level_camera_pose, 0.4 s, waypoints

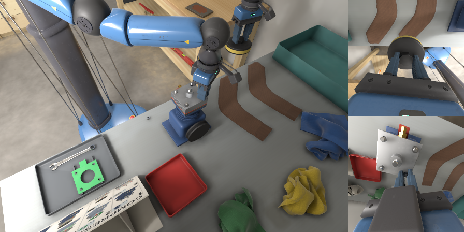R 98 509 441, 0 100 0, 52 0 86, 12. L 267 482 715, 0 100 0, -93 0 -37, 36. Base. Camera 1589, 0 82 57, 100 0 0
R524627360500600500552500586012 L567620429500600500407500463036 B500500500

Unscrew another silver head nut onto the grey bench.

R525627360500600500548500588023 L567620429500600500407500463000
